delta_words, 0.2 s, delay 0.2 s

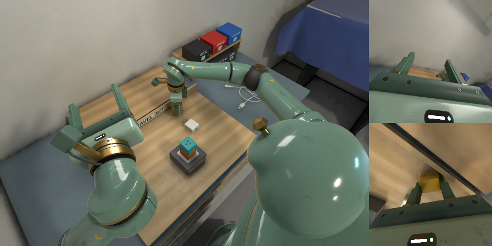R -26 693 609, 0 100 0, -2 0 100, 43. L -168 299 279, -42 0 91, 88 -22 41, 77. Base. Camera 737, 1 80 60, 100 -1 0

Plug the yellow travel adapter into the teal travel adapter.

R up 5 close 10 L right 0 B500500500
